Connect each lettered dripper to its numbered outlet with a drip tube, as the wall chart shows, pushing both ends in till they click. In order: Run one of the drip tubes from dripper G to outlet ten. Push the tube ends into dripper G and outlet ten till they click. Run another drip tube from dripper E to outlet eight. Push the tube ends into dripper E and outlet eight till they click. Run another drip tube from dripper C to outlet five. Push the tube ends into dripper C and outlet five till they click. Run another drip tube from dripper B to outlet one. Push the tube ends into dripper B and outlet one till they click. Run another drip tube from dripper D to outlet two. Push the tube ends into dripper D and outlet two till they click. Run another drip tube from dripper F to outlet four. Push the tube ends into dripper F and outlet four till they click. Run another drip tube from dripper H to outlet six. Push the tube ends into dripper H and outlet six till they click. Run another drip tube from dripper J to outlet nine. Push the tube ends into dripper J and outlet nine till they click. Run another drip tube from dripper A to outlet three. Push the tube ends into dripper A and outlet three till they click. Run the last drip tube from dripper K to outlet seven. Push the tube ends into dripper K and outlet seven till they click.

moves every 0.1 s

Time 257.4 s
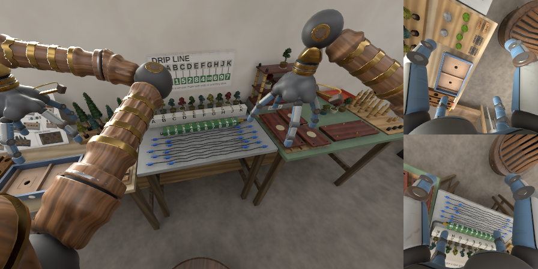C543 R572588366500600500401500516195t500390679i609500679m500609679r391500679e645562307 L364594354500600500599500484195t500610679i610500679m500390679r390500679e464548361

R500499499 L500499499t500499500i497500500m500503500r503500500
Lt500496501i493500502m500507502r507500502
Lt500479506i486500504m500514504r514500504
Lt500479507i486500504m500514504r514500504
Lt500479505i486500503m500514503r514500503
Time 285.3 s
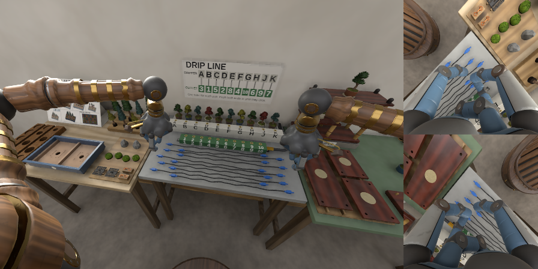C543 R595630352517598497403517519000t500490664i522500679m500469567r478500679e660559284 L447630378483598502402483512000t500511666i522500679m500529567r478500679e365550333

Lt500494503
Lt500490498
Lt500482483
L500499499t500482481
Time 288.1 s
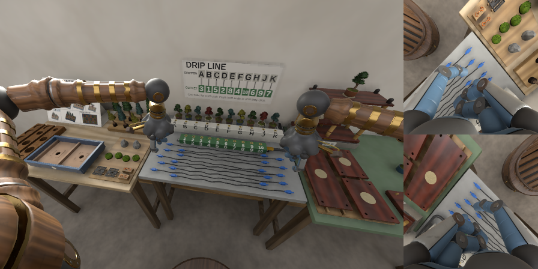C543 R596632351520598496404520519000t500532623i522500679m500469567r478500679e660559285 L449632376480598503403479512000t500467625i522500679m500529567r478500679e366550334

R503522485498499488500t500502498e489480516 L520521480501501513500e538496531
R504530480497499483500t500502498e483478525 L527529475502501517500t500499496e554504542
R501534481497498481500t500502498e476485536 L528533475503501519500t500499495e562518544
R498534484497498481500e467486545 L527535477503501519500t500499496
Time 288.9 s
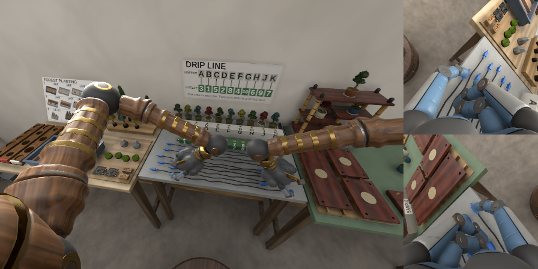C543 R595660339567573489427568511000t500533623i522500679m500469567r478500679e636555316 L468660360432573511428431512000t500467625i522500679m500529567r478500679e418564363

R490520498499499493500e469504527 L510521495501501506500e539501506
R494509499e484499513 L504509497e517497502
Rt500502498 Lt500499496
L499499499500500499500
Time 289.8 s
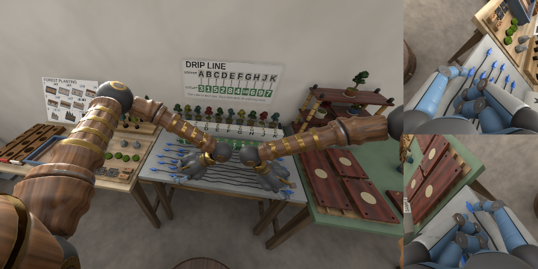C543 R594664339570571489430571511000t500533623i522500679m500470567r478500679e628556323 L469664359430571511430429512000t500467625i522500679m500529567r478500679e428564364

hold
hold
Rt500502498 Lt500499496
R506503499 L494503500t500499495
R515508498500501500500 L485508502t500499496
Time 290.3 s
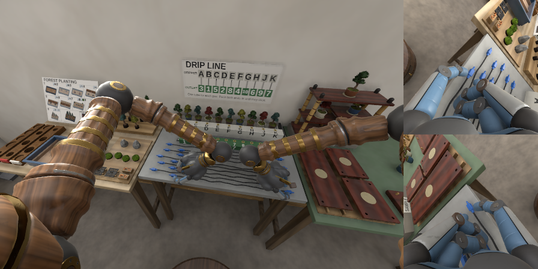C543 R595665339570571489430571510000t500533624i522500679m500470567r478500679e628556323 L469664359430571511430429512000t500467624i522500679m500529567r478500679e428564364

R515510498 L484509502
R507508498 L492508500t500498498
R500504496501501500500t500501496 L497505493500496500500
R498502493501503500500 L497502483500489500500
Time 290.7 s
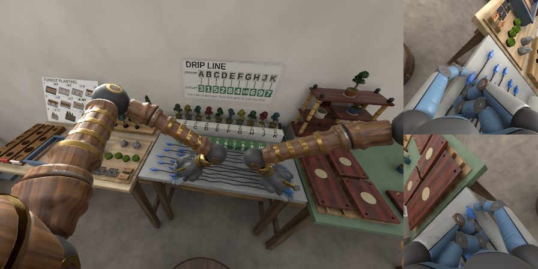C543 R599669338570571488430571512000t500533624i522500679m500470567r478500679e631559321 L464668359430571510430429510000t500467625i522500679m500529567r478500679e424566364

R498500492500503500500 L497500483500490500500
L498500491500495500500
R500500500t500502498 L499501499t500499496
R500501503 L500501503
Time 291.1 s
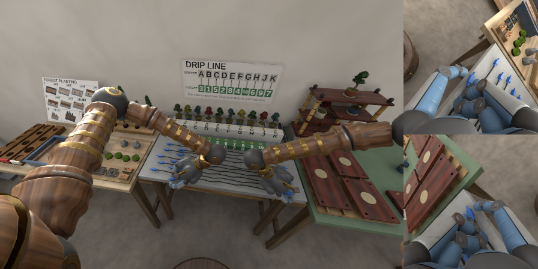C543 R599669337569571487430571514000t500533624i522500679m500470567r477500679e631559321 L464668355429571503429429503000t500467624i522500679m500529567r478500679e423568364

R500503503 L500502503
R500504501 L500504501
R500503499 L500504499501500500500t500498498
Rt500501496i501501500
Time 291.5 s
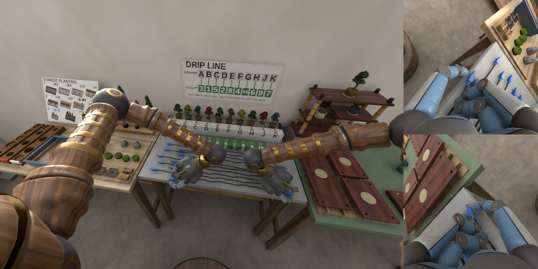C543 R599670338569571486431571514000t500533624i522499679m500470567r478499679e631561321 L464670356429571503429429503000t500467625i522500679m500529567r478501679e424570364

R500501499i501503501r499503500
Ri502504501r499505500 Lr499498499
Ri502505502r499506500 Lr499496499
Rt500502498i503506502r499507501 Lt500499496
Ri504507502r499508501 Lt500499495i497500500r499496500
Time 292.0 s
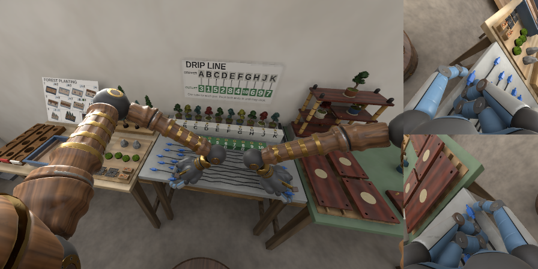C543 R599670338569571486431571514000t500533624i521499679m500470567r478500678e631561321 L464670356429571503429429503000t500467624i522500679m500529567r478500678e424570364

Lt500499496i489500495r500499501
Li488500494r508500498
Lt500498498i489500494r509500497
Li490500495
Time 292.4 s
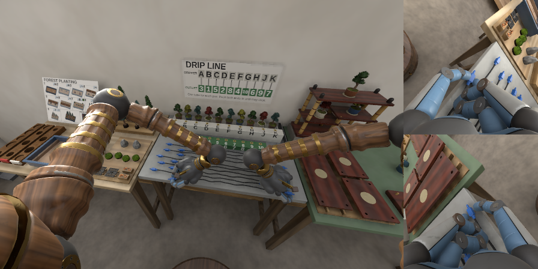C543 R599670338570570486431571514000t500533624i522500679m500470567r478500679e631560321 L464670356429571503429429503000t500467624i512500674m500529567r482500677e424570364

Li491500495
hold
Lr506500497
Lt500499495i493500496
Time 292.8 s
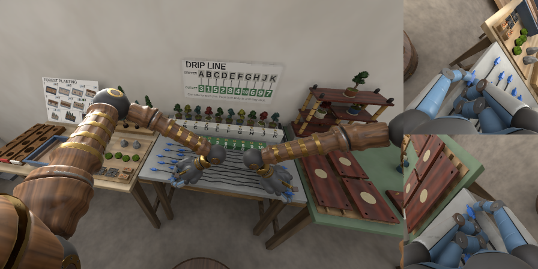C543 R599670338570570486431571514000t500533624i522500679m500470567r478500679e631560321 L464670356429571503429429503000t500467625i510500674m500529567r482500677e424570364

hold
Lt500499495
hold
hold
Rt500501496i494500500r506500500
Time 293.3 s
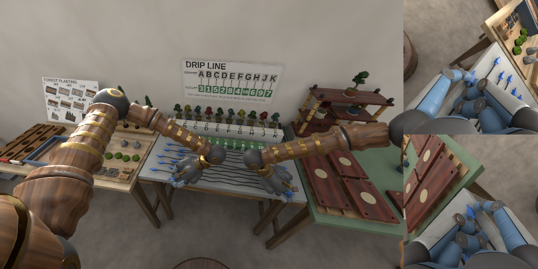C543 R599670338570570486431571514000t500533624i522500679m500470567r478500679e631560321 L464670356429571503429429503000t500468624i510500674m500529567r482500677e424570364

Ri489500495r511500495
hold
Ri496501497r503501498
Rt500501498i499502500r501502500
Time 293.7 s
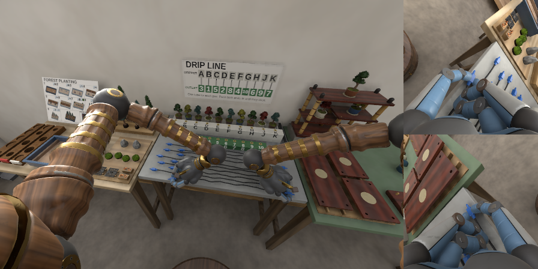C543 R599670338569571486431571513000t500533624i515499676m500470567r485499676e631561321 L464670356429571503429429503000t500468623i510500674m500529567r482500677e423569364

Ri498502500
hold
Rt500501495
Ri499502500
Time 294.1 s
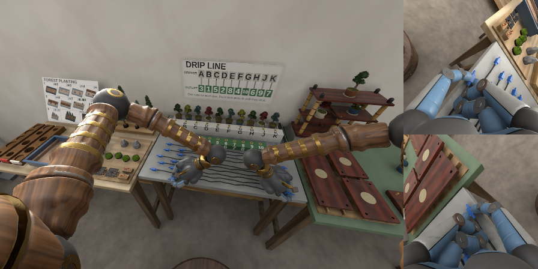C543 R599670338569571486431571514000t500532623i515499677m500470567r485500676e631561321 L464670356429571503429429503000t500468623i510500674m500529567r482500677e423570364

hold
Rt500502497r501502500
Rt500502498i500502501
R500499499t500502499
R500496499t500502497i501502501r500502501 L499495499e503492501
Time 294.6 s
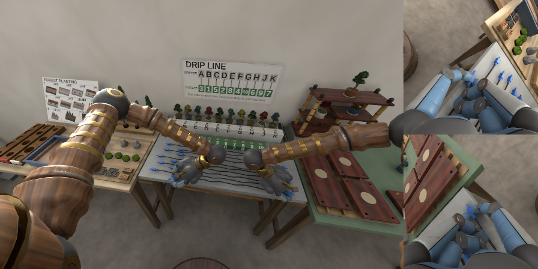C543 R599670338569571486430571514000t500532625i515500678m500470567r485501677e631560321 L464670356429571503429429503000t500468624i510500674m500529567r482500677e424569364

R500491499t500501495e500499499 L499489499e505483501
R499484499i499501500r503501499e501490498 L500481499e507473501
R499477499i490499495r510498495e502483497 L501474500500500499500e508462499
R498469502501502503500r509499496e506477492 L503465503499499496500e501453495
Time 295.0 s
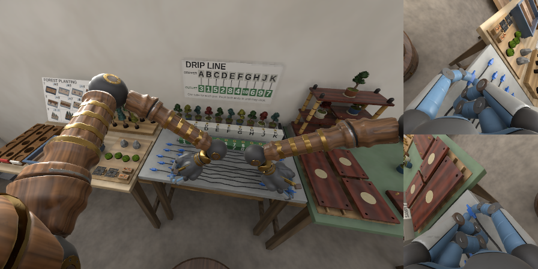C543 R598662338569572487430570514000t500532623i515501678m500470567r486501677e632556320 L464661356430571504429430503000t500468623i510500674m500529567r482500677e426557364

R497462506501503506500t500502498 L504457508499499493500e487457492
R497456513502508508500i491500496 L506451516499496490500e475463489
R497453522503515509500r508500496 L510447525500493488500e471465486
R497454529503519510500t500501495 L513448535500491487500e473471486
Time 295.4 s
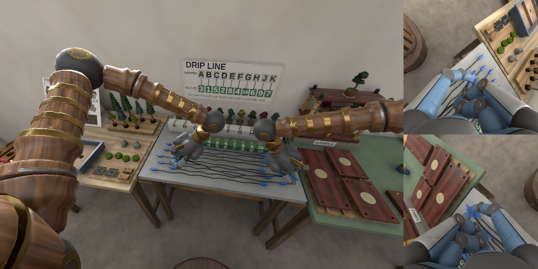C543 R597643345556580480425560528000t500532624i514500678m500470567r486501678e637543312 L469639365442582499418442498000t500468623i510500674m500529567r482500677e417539359

R497457533504519510500 L514452542500491487500e480481489
R498460536504518509500 L514456547501492488500e487488493
R499463537505518509500 L514460550501492489500e494493496
R502466539506518508500 L513463552502492489500e499496498
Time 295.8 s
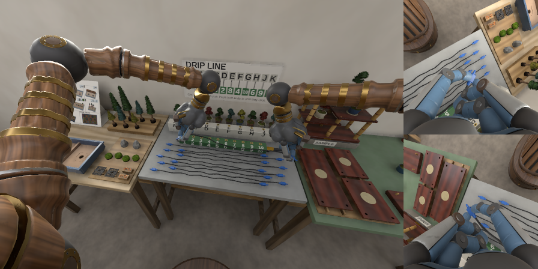C543 R595627361537589472428546552000t500532623i514500678m500470567r486501678e639537308 L476621385458591493410458486000t500468623i510500674m500529567r482500677e410531355

R504470540506517507500 L512465554503493489500e501506502
R505472541507516507500 L511467557503493489500e504511505
R506474542507517506500 L509471559503492489500e511510507
R507477542508518506500 L508475560504492489500e516508507
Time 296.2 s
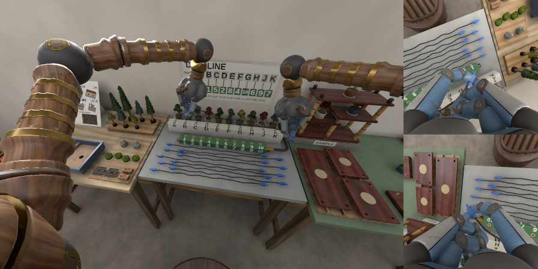C543 R597615379521594473441534573000t500532623i514500678m500470567r486501678e637536309 L481608410475597492407474475000t500468623i510500674m500529567r482500677e412533356

R507480541509518506500 L508478560505492488500e520509508
R508482541510518505500 L510480560506492488500e525511509
R507485542511520505500 L514483561506491487500e532513510
R504489542510522503500 L523490558507490486500e538516511
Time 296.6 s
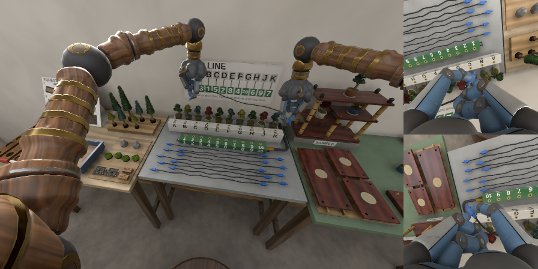C543 R600608399506598483464518591000t500532623i514500678m500470567r486501678e634537312 L488599437495600496408494461000t500468623i510500674m500529567r482500677e422537359

R501494542506524501500 L533496552509489486500e541517510
R495499535503526500500 L543500539511488485500e531516508
R490501525502527499500 L551501524512487484500e513515504
R486505512503523499500 L555506506512489483500e495514503
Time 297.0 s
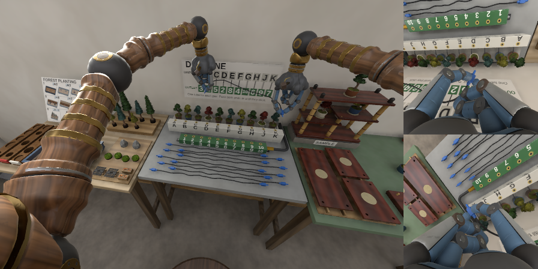C543 R597608412499599485501515599000t500532623i514500678m500470567r486501678e625539320 L509599452517598510418520446000t500468623i510500674m500529567r482500677e434542361

R483511502505516499500 L557512492512493483500e483515501
R484518495510509498500 L550519483511496485500e479517501
R487522491516503498500 L539523479509499488500
R489523488519500498500 L532526478508500489500
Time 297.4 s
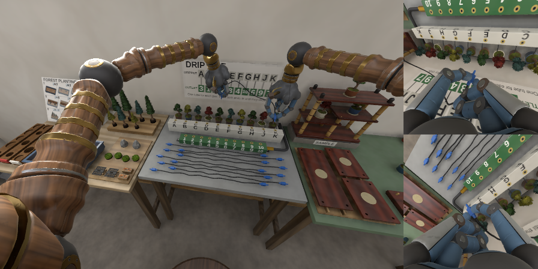C543 R591616411501600502513498599000t500532623i514500678m500470567r486501678e631539316 L529607447534591525426542447000t500468624i510500674m500529567r482500677e426547362

R488526485521500498500 L531529477507500489500
R487531483523500498500 L529533474507500488500e484525501
R488533482523499498500e525503472 L526537473508500488500e483525501
R489531483522499498500e517499478 L519535475507501489500e483527500
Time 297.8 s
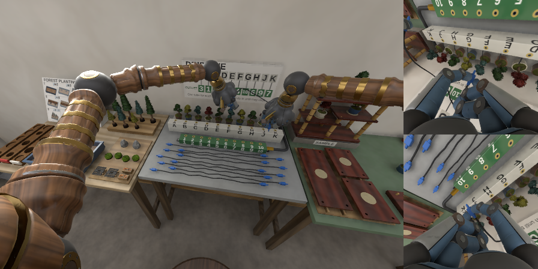C543 R587630406505594534512466593000t500532623i514500678m500470567r486501678e644539303 L542621437547581535434559453000t500468623i510500674m500529567r482500678e418555362

R491530484520499498500e514505484 L514533478506501490500
R493530485519499498500e515519488 L510532481506500491500
R495528489519499498500e516531490 L507530485505500492500
R497525493519499498500e515539491 L503525490503501494500
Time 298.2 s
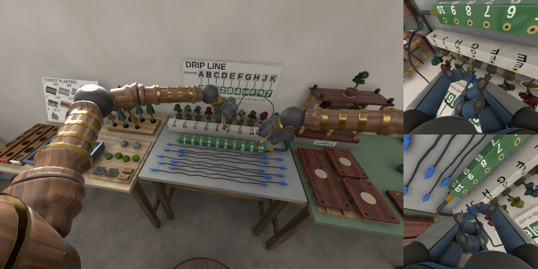C543 R585642402508581559510441580000t500532623i514500678m500470567r486501678e651545296 L546633431556572541442570458000t500468623i509500674m500529567r482500678e412565361

R497523495519500498500e514548492 L502523494503501496500
R498523499514500499500e509545496 L507523501502500497500
R499523505508500499500e502534503 L515523508
R501519509e498524506 L518518512
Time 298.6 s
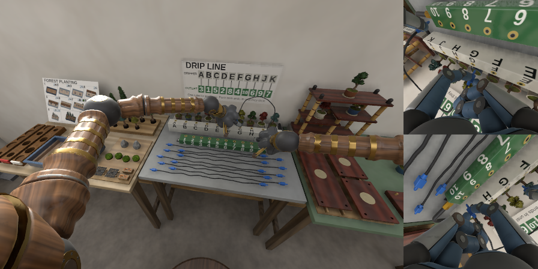C543 R584653404509570571509428569000t500532623i514500678m500470567r486501678e655563295 L551644433559569542444572459000t500468623i509500674m500529567r482500678e414575362

R501512509e496514507 L518510512
R500507507 L515506510
R499503506 L511502508
R499502503 L506502504
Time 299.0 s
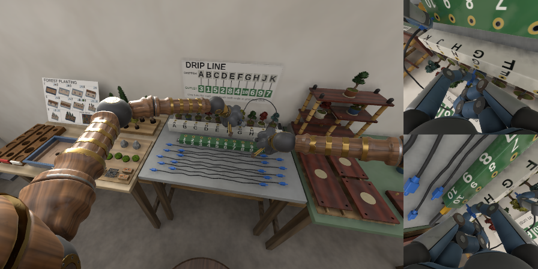C543 R585655408509569571509428569000t500532623i514500678m500470567r486501678e653566296 L557647437559569541444572459000t500468623i509500674m500529567r481500678e423577363

hold
hold
hold
hold
